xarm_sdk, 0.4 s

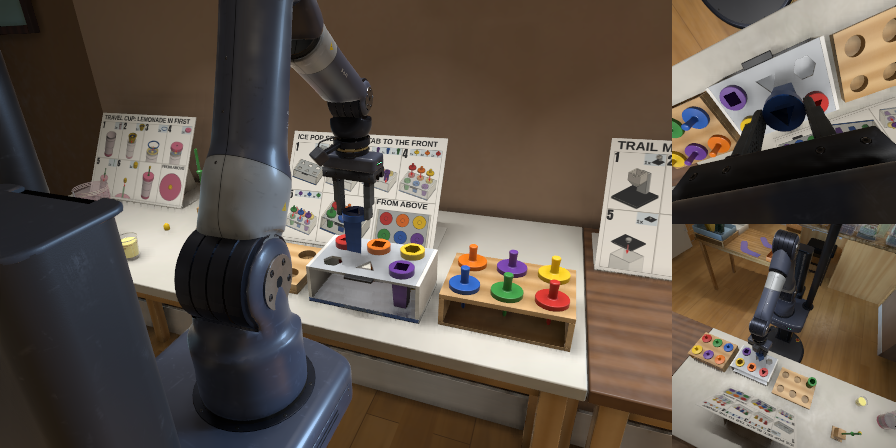R 473 20 204, 1 1 -100, 9 100 1, 51. Base. Camera -326 -326 596, 81 39 -43, 41 -91 -6
arm.set_servo_cartesian([472.9, 20.2, 204.3, 179.5, 0.3, 174.8])
arm.set_gripper_position(391)
base.move(0.0, 0.0, 0.0)

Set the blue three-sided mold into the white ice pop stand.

arm.set_servo_cartesian([457.3, -10.6, 198.2, 180.0, 0.2, 179.8])
arm.set_gripper_position(299)
